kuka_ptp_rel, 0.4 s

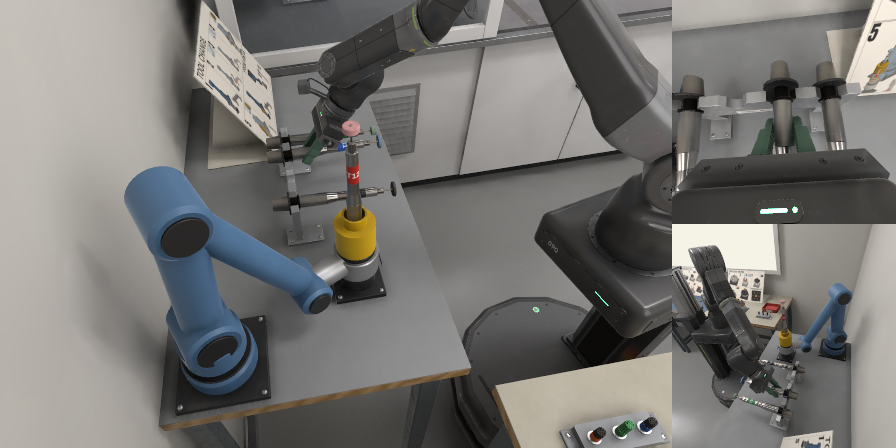R joints 47 55 69 38 33 116, 538 -483 107, 56 -11 -82, -20 -98 -1, 26. Torso joints 500. Camera 728 299 758, -20 -64 -75, -93 36 -6

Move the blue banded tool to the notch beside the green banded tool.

PTP_REL {A1 0.00, A2 1.29, A3 -0.24, A4 1.02, A5 -0.81, A6 -1.22}
GRIP(0.0)
